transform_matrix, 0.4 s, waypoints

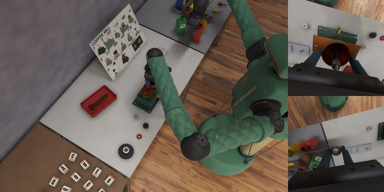R 509 -303 241, 0 0 -100, 38 93 0, 34. L 716 68 175, 0 0 -100, 37 93 0, 85. Camera 691 897 1384, 4 -51 -86, -99 -15 4
right matrix: -0.927 0.375 -0.001 0.509 0.375 0.927 0.002 -0.303 0.001 0.001 -1.000 0.241; gripper: 0.034
left matrix: -0.928 0.372 -0.004 0.716 0.372 0.928 0.003 0.068 0.005 0.001 -1.000 0.175; gripper: 0.085

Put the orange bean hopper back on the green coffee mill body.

right matrix: -0.927 0.375 -0.001 0.509 0.375 0.927 0.000 -0.303 0.001 -0.001 -1.000 0.242; gripper: 0.000
left matrix: -0.928 0.372 -0.003 0.716 0.372 0.928 0.003 0.069 0.004 0.002 -1.000 0.172; gripper: 0.074
